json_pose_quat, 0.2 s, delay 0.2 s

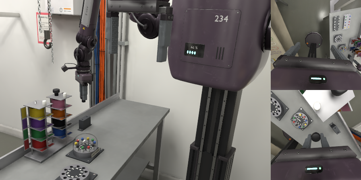R 90 -598 1048, 0 0 -100, -38 -93 0, 30. L 443 -31 1364, 0 0 -100, 0 -100 0, 110. Base. Camera 815 248 1424, -77 -57 -29, -60 79 6
{"right": {"position": [0.090, -0.598, 1.048], "rotation": [0.001, -0.982, 0.191, -0.001], "gripper": 0.030}, "left": {"position": [0.443, -0.031, 1.364], "rotation": [0.002, -1.000, 0.000, 0.001], "gripper": 0.110}, "base": [0.000, 0.000, 0.000]}

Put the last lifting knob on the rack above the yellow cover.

{"right": {"position": [0.147, -0.591, 1.084], "rotation": [0.003, -0.981, -0.196, -0.002], "gripper": 0.000}}
